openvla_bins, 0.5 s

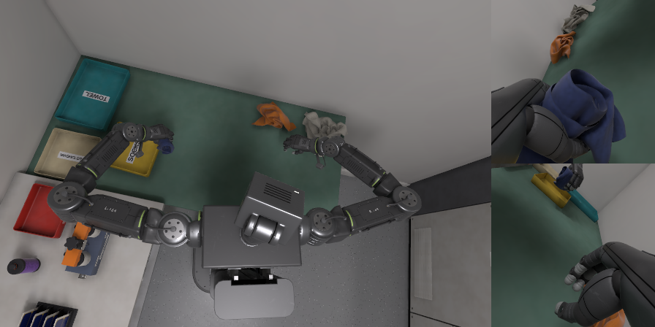R 188 -54 1179, -27 23 94, -89 -43 -15, 22, tips 13 22 105, 18 57 105, 4 57 105, -10 57 102, -23 59 92. L -330 -91 1154, -3 26 96, -91 40 -13, 19, tips 13 -22 105, 18 -54 105, 3 -54 105, -11 -49 103, -23 -50 92. Base. Camera 1213, 11 -30 -95

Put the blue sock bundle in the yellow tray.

128 128 128 128 128 128 71 128 128 128 128 128 128 128 128 128 128 128 128 128 128 128 47 138 125 132 132 118 52 128 128 128 128 128 128 128 128 128 128 128 128 128 128 128 128 128 128
